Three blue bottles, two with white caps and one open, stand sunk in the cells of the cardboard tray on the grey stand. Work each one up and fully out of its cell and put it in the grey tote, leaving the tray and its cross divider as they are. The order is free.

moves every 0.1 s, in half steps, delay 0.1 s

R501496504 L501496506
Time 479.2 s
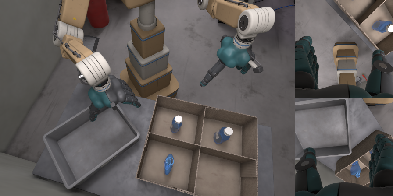C564 R462663318500600500587500550157t500404681i543593684m514593684r486593684l457593684e418627382 L580657354500600500413500450156t500597680i543407683m514407683r486407683l457407683e568620432

R503496504500504500500t500506500i500494500m500494500r500494500l500494500 L503504506498500498500
R503496504498512500500t500511500i500489500m500489500r500489500l500489500 L505516507493500497500
R507494505498520498500t500511500i500489500m500489500r500489500l500489500 L508522511492500497500
R511494506498524498500t500510499i500489500m500489500r500489500l500489500 L512520514491500495500
R515496506498530498500t500509499i500489500m500489500r500489500l500489500 L517518518491500495500
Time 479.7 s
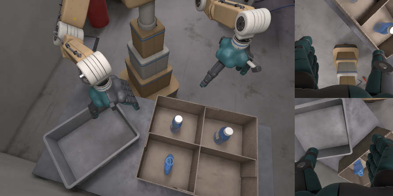C564 R464663318501600499592500538140t500415681i543581684m514581684r486581684l457581684e419627382 L582662355503600495413500450156t500597680i543407683m514407683r486407683l457407683e567626435

R521496505496534499500t500510499i500489499m500489499r500489499l500489499 L521516521493500495500
R525496504495534497500t500510499i500490499m500490499r500490499l500490499 L526514523493500495500
R529496506497534496500t500510500i500489500m500489500r500489500l500489500 L530512524493500497500
R529496506497536496500t500511500i500488500m500488500r500488500l500488500 L534510527493500497500
R533496505497536496500t500511500i500488500m500488500r500488500l500488500 L537508529495500497500
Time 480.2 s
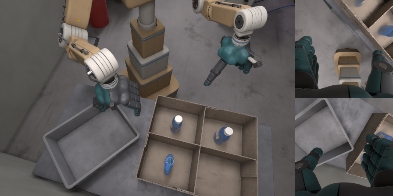C564 R471663318502600496600498506111t500428681i543564684m514564684r486564684l457564684e423630382 L589666360506599488413499450156t500597680i543407683m514407683r486407683l457407683e567634443

R535498505497536496500t500511500i500488500m500488500r500488500l500488500 L537506531495500497500
R537498507497534494500t500511500i500488500m500488500r500488500l500488500 L539506531495500497500
R539498506497534494500t500511500i500490500m500490500r500490500l500490500 L541504532495500497500
R541500506497536494500t500511500i500495500m500495500r500495500l500495500 L541502532495500497500
R541500506497536494500t500500499i500499500m500499500r500499500l500499500 L541502532495498497500
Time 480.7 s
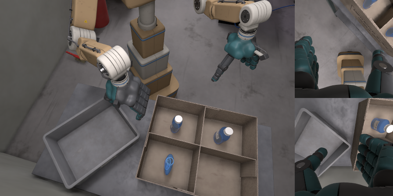C564 R481664319504600492596494472082t500442681i543549684m514549684r486549684l457549684e432634383 L600668368509598484413500450156t500597680i543407683m514407683r486407683l457407683e572640450

R543500506497534494500t500506500i500496500m500496500r500496500l500496500 L543502532496500499500
R544500508499534494500t500502500i500498500m500498500r500498500l500498500 L543500532496500499500
R544500508499534494500t500505500 L541498532
R544500508499536494500t500505500 L539500533498500498500
R545502505499536494500i500498500m500498500r500498500l500498500 L539498531497500496500
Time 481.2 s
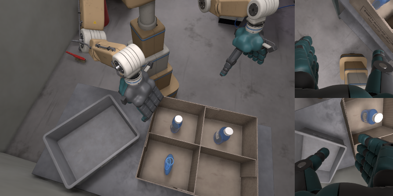C564 R493665320507599490581489442075t500446680i543547684m514547684r486547684l457547684e442637384 L611669376511597480413499450156t500597680i543407683m514407683r486407683l457407683e580643458

R545502505499534494500t500512498i500495499m500495499r500495499l500495499 L537500529
R545504505499534494500t500502500i500499500m500499500r500499500l500499500 L534498525498500498500
R543504506497534492500i500502500m500502500r500502500l500502500 L530498524
R541506504497534492500 L528498522498500498500
R539506504499534492500i500502500m500502500r500502500l500502500 L523496519
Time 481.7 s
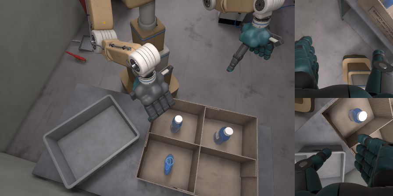C564 R505667320508599486556484419070t500451680i543546683m514546683r486546683l457546683e452640387 L620669382513597478413500450156t500597680i543407683m514407683r486407683l457407683e587645465

R539506504499534492500 L518496515
R539508504499536492500 L514496510
R537510503501536492500 L507498509
R535510503501534492500 L503498506498500500500
R531508504499534490500
